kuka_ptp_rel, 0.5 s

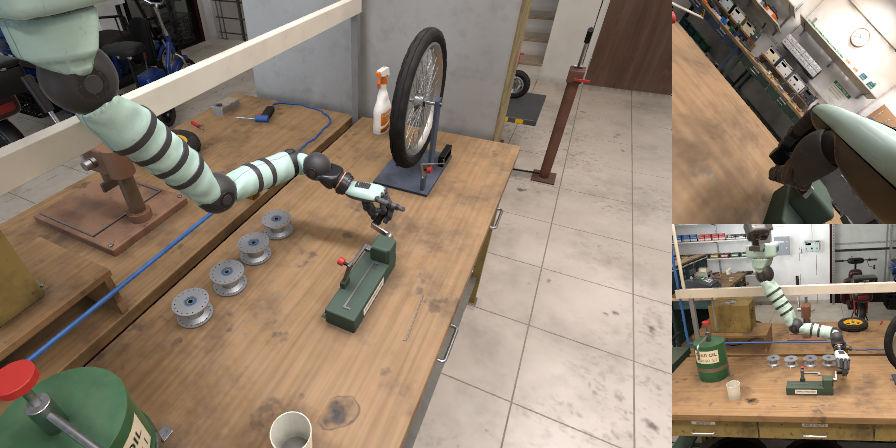R joints -78 24 68 70 -28 -13, 356 468 101, 45 -5 -89, 86 28 42, 9, tips 16 27 126, 21 52 125, 5 51 123, -11 38 58, -45 124 83. Torso joints 456. Base. Camera 706 -398 825, -40 68 -62, 88 48 -4

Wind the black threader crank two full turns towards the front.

PTP_REL {A1 4.61, A2 1.84, A3 -0.26, A4 -3.87, A5 -0.84, A6 -1.55}
GRIP(0.0)
SET_thumb({thumb_x -0.1, thumb_y 12.4, thumb_z -5.0})
SET_middle({middle_x 0.0, middle_y 2.4, middle_z -0.1})
